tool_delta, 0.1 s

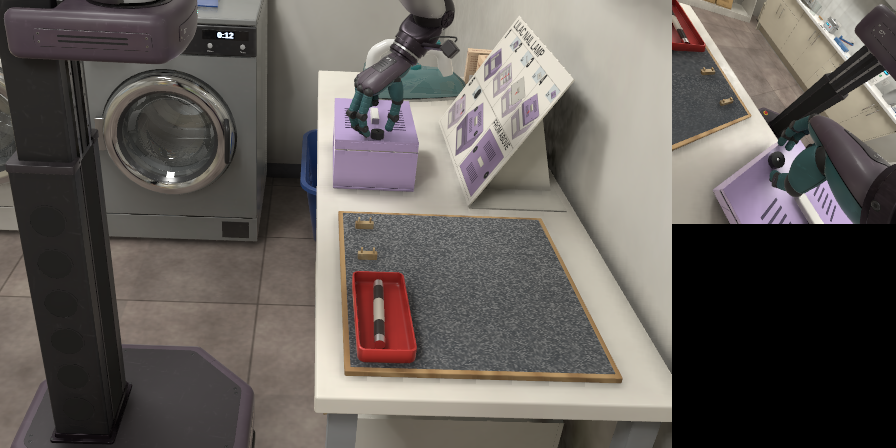R 106 555 1327, 1 100 0, -89 1 -46, 39, tips 14 19 124, 23 72 125, 6 73 125, -10 40 60, -22 40 55. Base. Camera 685, 3 50 86, 100 -5 0

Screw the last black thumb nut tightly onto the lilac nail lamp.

R500499499499500425499t500501500i500501501m501500500r500500501l501499504 B500500500
